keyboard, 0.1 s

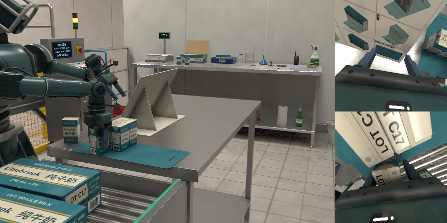R -263 425 1298, 0 100 0, 77 0 -64, 65. L -230 313 1672, 61 77 -19, -30 0 -95, 78. Base. Camera 471, 0 23 97, 100 0 0

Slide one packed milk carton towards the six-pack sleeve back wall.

R> x4
